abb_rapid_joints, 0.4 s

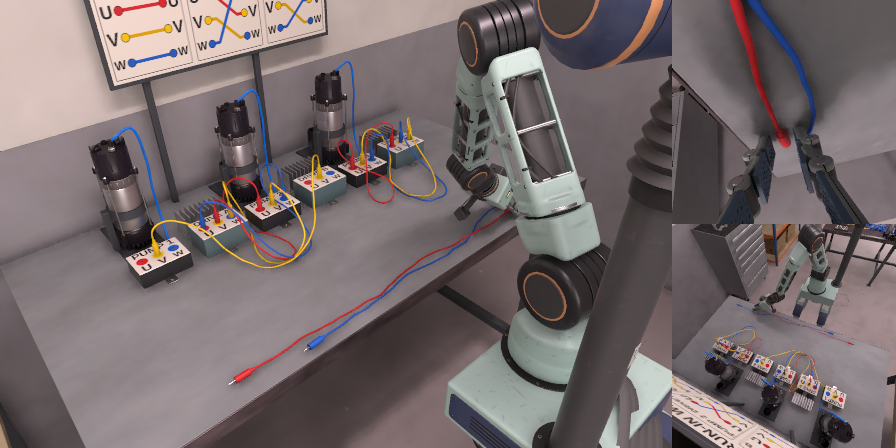R joints 9 30 -22 129 -101 29 -26, 370 -384 23, 7 -74 -67, 100 9 1, 25. Torso joints 243. Base. Camera -204 596 715, 65 -51 -56, -63 -77 -4
MoveAbsJ [8.9,30.1,-22.4,129.3,-100.6,29.2,-25.8], vmax, fine, tool0;
g_MoveTo 24.9;
Set_torso [243.5];
Set_base [0.0,0.0,0.0];

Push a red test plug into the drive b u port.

MoveAbsJ [8.9,30.8,-22.2,129.2,-101.0,29.3,-25.0], vmax, fine, tool0;
g_MoveTo 0.0;
Set_base [0.0,0.1,0.0];
